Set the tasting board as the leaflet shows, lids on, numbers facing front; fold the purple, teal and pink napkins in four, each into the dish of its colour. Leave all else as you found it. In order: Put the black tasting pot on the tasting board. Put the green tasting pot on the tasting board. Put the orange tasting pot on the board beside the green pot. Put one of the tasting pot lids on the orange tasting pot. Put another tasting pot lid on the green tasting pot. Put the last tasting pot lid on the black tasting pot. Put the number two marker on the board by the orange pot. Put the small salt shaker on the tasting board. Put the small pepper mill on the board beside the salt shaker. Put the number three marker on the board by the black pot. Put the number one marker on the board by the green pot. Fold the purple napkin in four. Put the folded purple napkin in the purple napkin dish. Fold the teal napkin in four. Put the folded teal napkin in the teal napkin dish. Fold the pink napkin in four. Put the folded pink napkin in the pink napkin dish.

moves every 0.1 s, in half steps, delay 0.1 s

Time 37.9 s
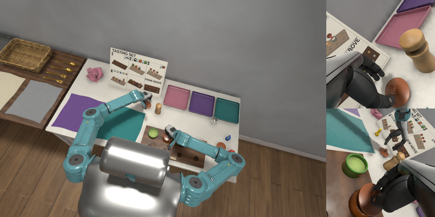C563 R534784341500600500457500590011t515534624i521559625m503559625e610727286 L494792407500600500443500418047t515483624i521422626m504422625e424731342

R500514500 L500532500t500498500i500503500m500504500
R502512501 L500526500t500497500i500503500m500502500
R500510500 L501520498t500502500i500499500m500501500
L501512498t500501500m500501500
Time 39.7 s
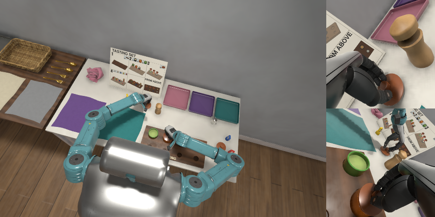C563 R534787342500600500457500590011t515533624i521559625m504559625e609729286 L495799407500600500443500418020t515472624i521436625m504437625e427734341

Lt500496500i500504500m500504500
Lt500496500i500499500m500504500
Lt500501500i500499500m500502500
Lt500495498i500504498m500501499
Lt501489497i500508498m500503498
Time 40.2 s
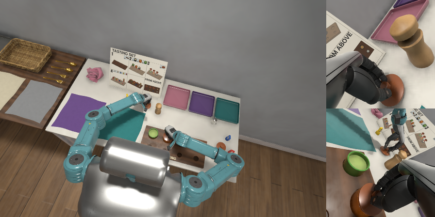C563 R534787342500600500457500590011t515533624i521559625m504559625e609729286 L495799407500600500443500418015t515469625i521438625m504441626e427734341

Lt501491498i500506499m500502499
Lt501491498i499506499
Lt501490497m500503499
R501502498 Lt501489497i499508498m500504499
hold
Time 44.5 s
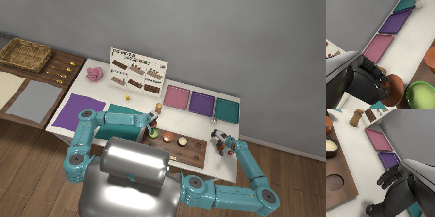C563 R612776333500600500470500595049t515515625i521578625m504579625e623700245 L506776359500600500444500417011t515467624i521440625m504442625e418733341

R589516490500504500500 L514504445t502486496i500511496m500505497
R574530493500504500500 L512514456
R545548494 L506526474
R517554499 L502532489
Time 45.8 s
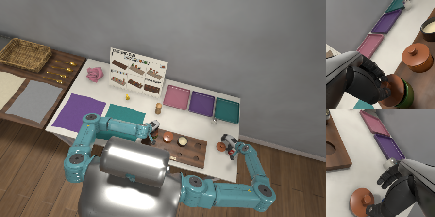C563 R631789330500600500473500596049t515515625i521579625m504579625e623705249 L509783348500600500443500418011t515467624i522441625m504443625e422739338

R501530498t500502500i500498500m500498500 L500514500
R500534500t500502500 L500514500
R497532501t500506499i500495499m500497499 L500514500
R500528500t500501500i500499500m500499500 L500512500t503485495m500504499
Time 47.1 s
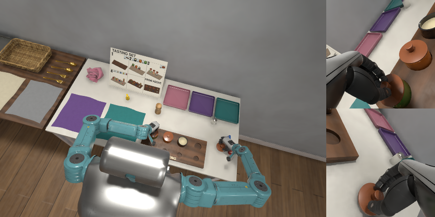C563 R630799330500600500473500596031t515524624i521569626m505570625e623709253 L509787348500600500443500418011t515468624i522441625m504443625e421741337

Rt500504500i500494500m500495500
Rt500504500i500494500m500495500
Rt500504500i500494500m500495500
Rt500504500i500494500m500495500
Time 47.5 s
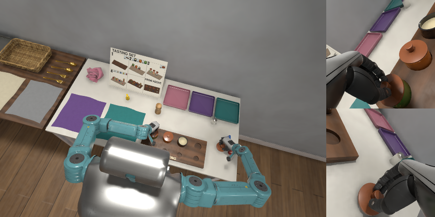C563 R630799330500600500473500596021t515528624i521562626m505564625e623709253 L509787348500600500443500418011t515468624i522441625m504443625e421741337

R500502500t500505500i500493500m500495500
Rt499500500i500498499m500495500
Rt500501500i500497499m500499500
Rt500508498i500493498m500499499
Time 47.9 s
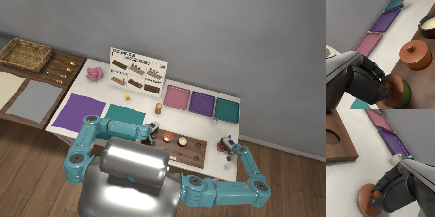C563 R630799330500600500473500596014t515529625i521558626m504559626e623709253 L509787348500600500443500417011t515467624i522441625m504443625e421741337

Rt501514496i499490497m500498498
Rm500497498
Rt501513496m500496498
Ri499490497
Rm500496499
R502502501t501514496
hold
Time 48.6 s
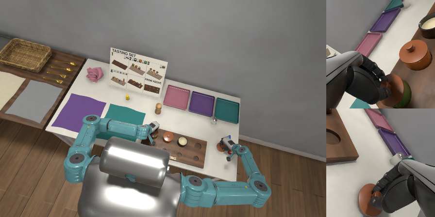C563 R630799330500600500473500596012t515531624i521556626m504559625e623709253 L509787348500600500443500417011t515467624i522441625m504443625e421741337

R502502501i499490496
Rt502516495i499489495m500496498
Rt502518495i499488495m500495498
hold
L500504500
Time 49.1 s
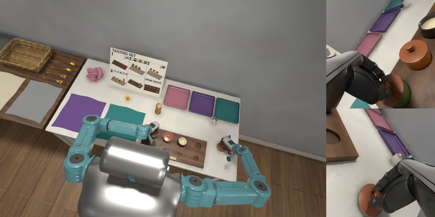C563 R631799330500600500473500596011t515531625i521556626m504558625e623709253 L509786348500600500443500417011t515467624i522441625m504443625e421741337

Rt502517495
L500502500t501492498i499506498m500501499
Lt500499500i500501500m500501500
Lt500501500i500499500m500499500
Lt500502500i500498500m500498500
Lt500502500i500498500m500497500
Lt500502500i500497500m500497500
Lt500508500i500491500m500489500
Lt500512500i499487500m500487500
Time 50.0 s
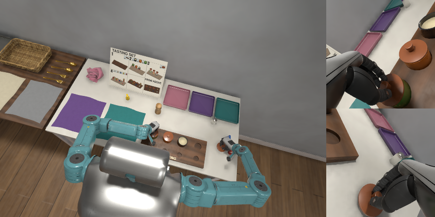C563 R631799330500600500473500596011t515531625i521556626m504558625e622709253 L509787348500600500444500417017t515470624i522438625m504440625e421741337

Lt500510500m500487500
hold
hold
hold
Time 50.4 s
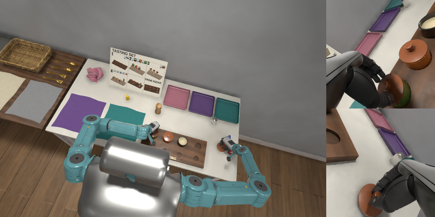C563 R631799330500600500473500596011t515531625i521556626m504558625e623709253 L509787348500600500444500417041t515481624i521425626m504426625e421741336

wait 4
R500492500 L499496502
R500482500 L499490502
R499462502 L499480502
R497442501 L497470501
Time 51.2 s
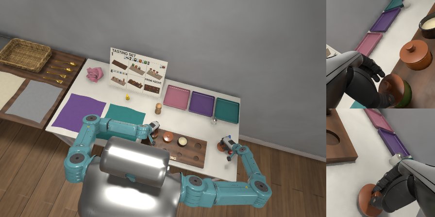C563 R631798330500600500473500596011t515532625i521556626m504559625e623708252 L509786348500600500443500418042t515482624i521425626m504425625e421740337

R489424503 L492460505500498500500
R477416503500498500500 L486456515500494500500t500501500i500499500m500499500
R456432504500496500500 L469464540500484500500
R436456506500494500500 L453476563500474500500m500498500
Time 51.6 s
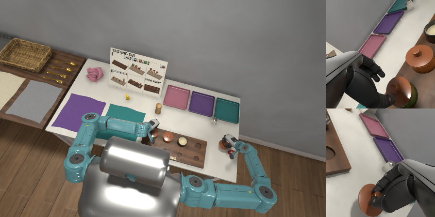C563 R628783331500600500472500596011t515532625i521556626m504559625e623702247 L507778349500600500445500416043t515482624i521425626m504425625e421737338

R424478506500492500500 L443490578500468500500t500501500i500499500e463482504
R419490508500492500500 L439498583500466500500t500502500i500498500m500498500e464484502
R417498507499490502500 L439502583500466500500e470488499
R415500506499490502500t503518494i500489496 L439502583500464500500t500502500i500498500m500498500e475490499
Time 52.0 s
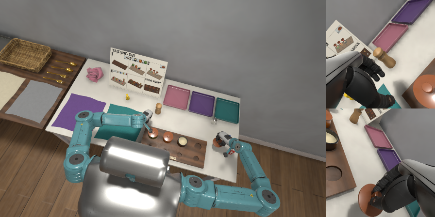C563 R613777332501600500467500595011t515532625i521556626m504559625e623700244 L496775364500600500464500407045t515483624i521423626m504423625e413734339

R415498506500490500500 L439502583502464501500
R414498507502492501500 L439500583502466501500t500502500
R417498507501492503500 L441500581500466500500t500501500i500499500
R417500507499490502500 L441500581500464500500t500502500i500498500m500499500
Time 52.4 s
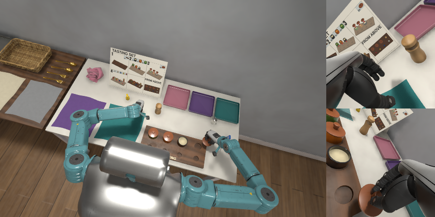C563 R596777333500600500461500592010t515533624i522555626m504559626e623702247 L483775382500600500489500401049t515485624i521421625m504421625e409732339

R414498507500490500500 L439502583502464501500
R414498507500492500500 L439502583502466501500i500498500m500498500
R417498507500492500500 L439500583502466501500e508484510
R418500505500490500500t503516495m501493497 L441500581502466501500t500502500m500498500e514482511
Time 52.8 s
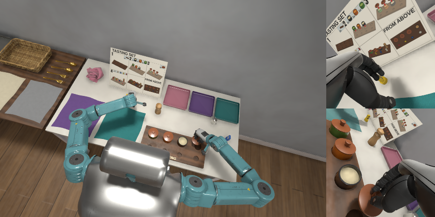C563 R578776334500600500455500589010t515533624i522555626m504559626e623707253 L470776399500600499515499401052t515487624i521420625m504420625e409730340

R421502507500490500500 L445508577502468501500i500499500e522486510
R430508505499492502500 L452518569503474499500
R454520503e492522533 L469534552502484501500
R478530501e496512519 L488544532502492501500
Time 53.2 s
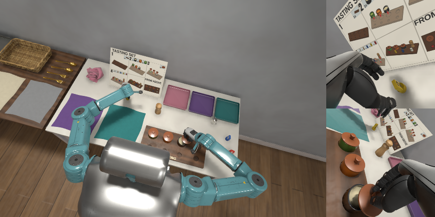C563 R561777336500600500450500586010t515533624i522555626m504559626e621713262 L458778415500600500537500407055t515488624i521419625m504418625e413727342

R496526500e498506508 L500540516
R500518500e497510501 L500528507
Re500502500 L501514503
hold
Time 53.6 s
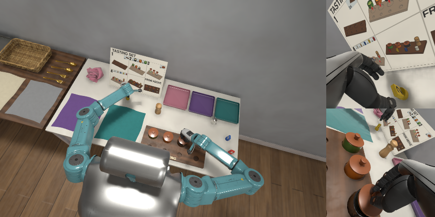C563 R559782336500600500449500586010t516533624i522555626m504559626e620716265 L457785420500600500540500408055t515488624i521418625m504418625e418729342

hold
hold
hold
hold
R500504500501500498500 L500508500500502500500t500499500i500501500
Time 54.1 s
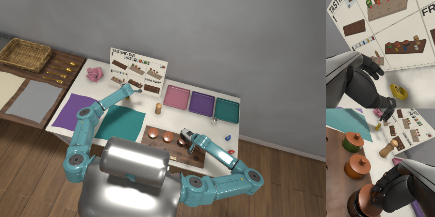C563 R559782336500600500449500586010t516533624i522555626m504559626e621715265 L457786420500600500540500408055t515488624i521418625m504418625e418730342

R500508500 L500516500500504500500t500498500i500502500m501502500
R499510497 L500526500500508500500t501496500m501501500
R501512498 L502530501500510500500t500498500i500502500m500502500
R500514500 L503534499500512500500t500497500i500502500m500501500
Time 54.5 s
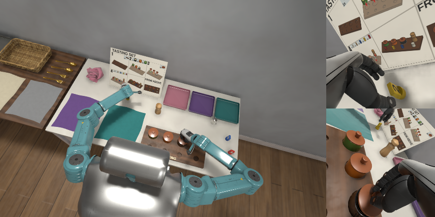C563 R559784335500600500449500586010t516533624i522555626m504559626e620716265 L457790420500600500536500407052t515486624i521420625m504419625e418731342

R500514500 L503532499500512500500t500493499i500505499m500503500
R500512500 L502526501500510500500t500499500i500501500m500500501
R500510500 L502520501500506500500t500495500i500504500m500502500
Lt500502500i500499500
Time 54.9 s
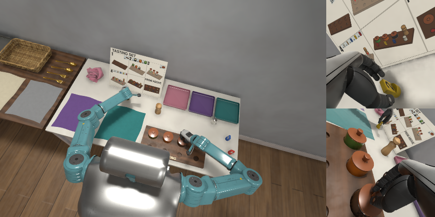C563 R559787336500600500449500586010t516532624i522555626m504559625e620717265 L457796420499600500529500404045t515482624i521423625m504421625e418733341

L500504500501502498500
Lm500501500
hold
hold
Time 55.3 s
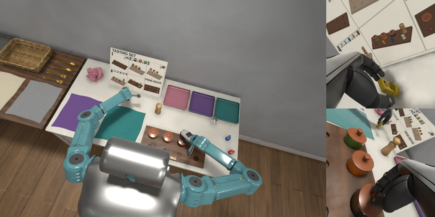C563 R559787336500600500449500586010t516532624i522555626m504559625e620717265 L457797420500600500528500404046t515484624i521423625m504423625e418734340

hold
Lt500497500i500502500m500503500
Lt500495500i500504500m500505500
hold
Lt500496500i500504500m500505500
Lt500497500i500504500m500505500
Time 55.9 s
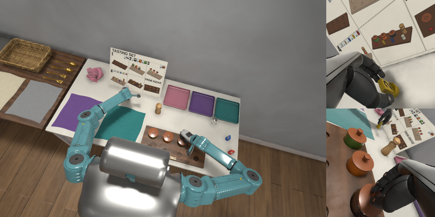C563 R559787336500600500449500586010t516532624i522555626m504559625e620717265 L457797420500600501528500404038t515479624i521426625m504427625e418734340

Lt500497500i500504500m500505500
Lt500497500i500504500m500505500
Lt500496500i500504500m500505500
Li500504500m500505500
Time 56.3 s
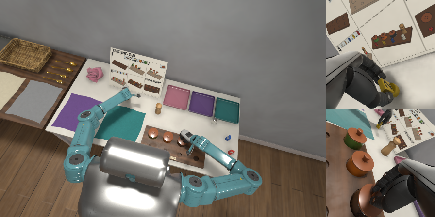C563 R559787336500600500449500586010t516532624i522555626m504559625e620717265 L457797420500600501528500404029t515476624i521431625m504433625e418734340

Lt500496500i500504500m500505500
Lt500496500i500504500m500505500
Lt500501500i500499500m500505500
Lm500505500
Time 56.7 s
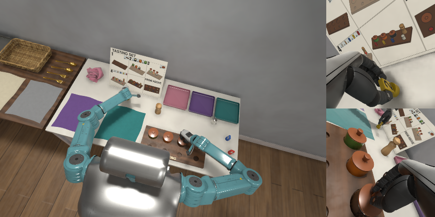C563 R559787336500600500449500586010t516532624i522555626m504559625e620717265 L457797420500600501528500404023t515474625i521434625m504439625e418734340

Lm500505500
Lm500505500
Lm500506500
Lm500506500
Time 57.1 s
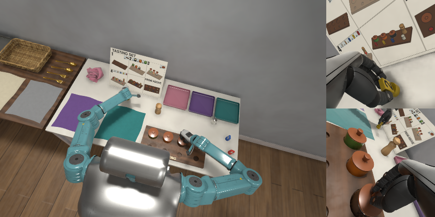C563 R559787336500600500449500586010t516532624i522555626m504559625e620717265 L457797420500600501528500404022t515475624i521433625m504445626e418734340

R500502500 Lt500495499i500502500m500501499
Rt501508498i499495499m500497499 Lt500497500i500501500m500502499
Rt500499500i500499500m500499500 Lt500495500i500504500m500501500
Ri500501500m500501500 Lt500498500i500501500m500501500
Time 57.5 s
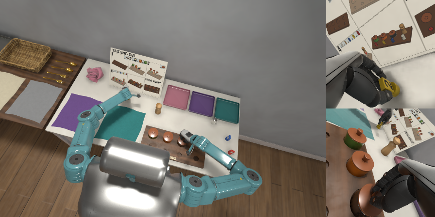C563 R559787336500600500449500586010t516532625i522555626m504559625e620717265 L457797420500600500528500404018t515473624i521433625m504448625e418734340

Rt500499500i500502500m500502500 Lt501494499i499504499m500502499
Rt500499500i500503500m500503500 Lt501492498i499505499
Rt500498500i500503500m500503500 Li499505498m500502499
Rt500492500i500513500m500508500 Lt501491498i500507498m500503499
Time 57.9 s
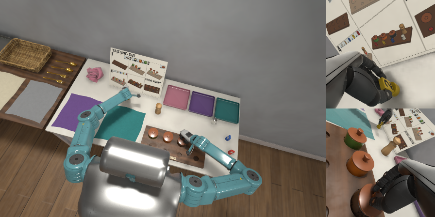C563 R559787336500600500449500586015t516530625i522558626m504562626e620717265 L457797420500600501528500404015t515472624i521433625m504450624e418734340

Rt500488500i499516500m500513500
Ri499515500m500512500 Li500508498
Rt500495500 Lm500501500
hold
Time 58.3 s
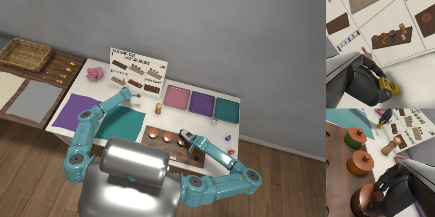C563 R559787336500600500449500586040t515519625i522573626m504574626e620717266 L457797420500600500528500404014t515471624i521433625m504452624e418734340

hold
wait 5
R500496500 L500492500
R500490500 L501478498
R503480499 L499458497
